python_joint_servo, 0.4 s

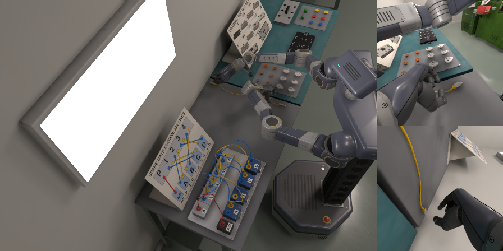R joints 65 65 -79 68 103 -36 -112, 667 -389 56, 78 -24 -57, 31 95 2, 9, tips 15 30 124, 15 64 125, 6 43 74, -10 41 66, -21 39 60. L joints -29 83 -98 34 -41 72 134, 325 -272 39, -45 14 -88, 30 96 0, 8, tips 17 -31 106, 18 -64 108, 6 -44 74, -10 -40 66, -22 -39 60. Torso joints 544. Base. Camera 470 970 1633, 17 -53 -83, -98 -14 -11
right.servo_j([1.139, 1.140, -1.370, 1.183, 1.799, -0.633, -1.962])
right.gripper.move(0.009)
right.move_thumb(0.015, 0.030, 0.124)
right.move_index(0.015, 0.064, 0.125)
right.move_middle(0.006, 0.043, 0.074)
right.move_ring(-0.010, 0.041, 0.066)
right.move_little(-0.021, 0.039, 0.060)
left.servo_j([-0.512, 1.448, -1.705, 0.600, -0.722, 1.260, 2.345])
left.gripper.move(0.008)
left.move_thumb(0.017, -0.031, 0.106)
left.move_index(0.018, -0.064, 0.108)
left.move_middle(0.006, -0.044, 0.074)
left.move_ring(-0.010, -0.040, 0.066)
left.move_little(-0.022, -0.039, 0.060)
torso.move(0.544)
base.move(0.000, 0.000, 0.000)

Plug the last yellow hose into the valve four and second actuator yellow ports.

right.servo_j([1.138, 1.129, -1.365, 1.176, 1.801, -0.634, -1.979])
right.move_thumb(0.015, 0.029, 0.124)
right.move_ring(-0.010, 0.041, 0.065)
right.move_little(-0.021, 0.039, 0.059)
left.servo_j([-0.522, 1.440, -1.705, 0.582, -0.722, 1.264, 2.336])
left.move_thumb(0.018, -0.030, 0.107)
left.move_index(0.017, -0.063, 0.108)
base.move(0.000, 0.000, -0.001)
